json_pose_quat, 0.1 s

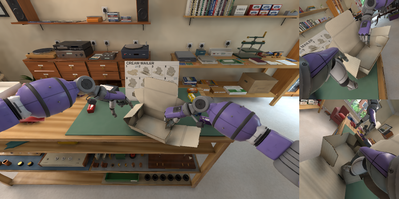R 559 -106 888, 20 6 -98, 24 96 11, 0, tips 26 49 122, 16 55 125, 6 45 62, -10 44 56. L 583 139 960, -1 -15 -99, -56 82 -12, 53, tips 15 -3 124, 15 -97 126, 6 -44 74, -10 -40 66. Base. Head 0 38. Camera 153 0 1371, 79 0 -62, 0 -100 0
{"right": {"position": [0.559, -0.106, 0.888], "rotation": [0.094, 0.127, 0.986, 0.042], "gripper": 0.000, "thumb": [0.026, 0.049, 0.122], "index": [0.016, 0.055, 0.125], "middle": [0.006, 0.045, 0.062], "ring": [-0.010, 0.044, 0.056]}, "left": {"position": [0.583, 0.139, 0.960], "rotation": [0.029, 0.292, -0.953, 0.072], "gripper": 0.053, "thumb": [0.015, -0.003, 0.124], "index": [0.015, -0.097, 0.126], "middle": [0.006, -0.044, 0.074], "ring": [-0.010, -0.040, 0.066]}, "base": [0.000, 0.000, 0.000], "head": [0.001, 0.664]}

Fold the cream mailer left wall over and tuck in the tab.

{"right": {"position": [0.559, -0.107, 0.881], "rotation": [0.092, 0.128, 0.987, 0.041], "thumb": [0.018, 0.078, 0.103], "index": [0.026, 0.013, 0.095]}, "left": {"position": [0.583, 0.154, 0.952], "rotation": [0.063, 0.424, -0.901, 0.071], "gripper": 0.051, "index": [0.015, -0.093, 0.126], "middle": [0.006, -0.044, 0.075]}, "head": [-0.001, 0.664]}
